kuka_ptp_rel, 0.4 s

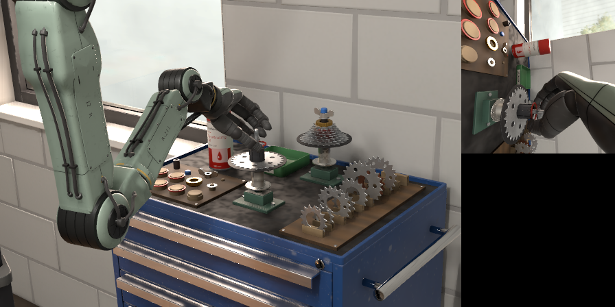R joints -36 -1 124 -13 -64 -41, 545 258 144, 65 -25 -71, 45 89 11, 37, tips 20 28 149, 27 85 150, 5 82 150, -16 78 145. Torso joints 820. Base. Camera -190 -1109 656, 42 85 -33, 89 -46 -5

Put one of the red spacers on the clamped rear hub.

PTP_REL {A1 0.07, A2 -0.07, A3 -0.16, A4 0.04, A5 0.24, A6 0.00}
GRIP(23.4)
SET_thumb({thumb_x 0.8, thumb_y 1.3, thumb_z 0.5})
SET_index({index_x 0.2, index_y -1.0, index_z 0.5})
SET_middle({middle_x 0.0, middle_y 1.1, middle_z 0.0})
